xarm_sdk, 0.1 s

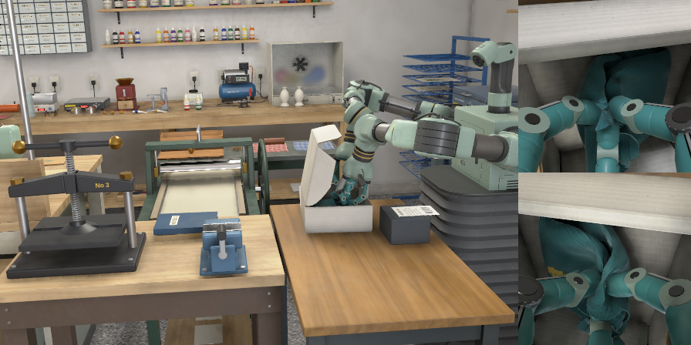R 488 -58 80, 25 21 -95, -83 55 -9, 4, tips 0 -11 143, 6 5 142, -11 2 144. L 497 46 75, 21 -25 -94, 91 41 10, 4, tips 0 12 144, 6 -6 143, -9 -2 143. Base. Camera 870 1631 622, -7 -96 -27, -100 8 -3
right.set_servo_cartesian([488.0, -57.7, 79.8, -174.3, 18.1, -121.9])
right.set_gripper_position(22)
right.move_thumb(0.0, -10.7, 143.0)
right.move_index(6.1, 5.3, 142.2)
right.move_middle(-10.5, 1.9, 143.9)
left.set_servo_cartesian([496.9, 46.3, 75.4, 174.1, 18.2, 112.2])
left.set_gripper_position(23)
left.move_thumb(0.0, 11.7, 144.0)
left.move_index(6.3, -6.2, 142.8)
left.move_middle(-9.0, -1.9, 142.8)
base.move(0.0, 0.0, 0.0)

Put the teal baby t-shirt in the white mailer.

right.set_servo_cartesian([486.6, -57.4, 78.2, -174.6, 17.9, -122.0])
right.set_gripper_position(69)
right.move_thumb(0.0, 6.4, 132.3)
right.move_index(-14.2, -8.1, 125.2)
right.move_middle(15.7, -8.7, 124.0)
left.set_servo_cartesian([495.5, 46.3, 74.1, 174.3, 18.0, 112.2])
left.set_gripper_position(71)
left.move_thumb(0.0, -7.8, 131.9)
left.move_index(-14.9, 8.7, 124.9)
left.move_middle(14.6, 8.5, 125.2)
base.move(0.0, 0.1, 0.0)
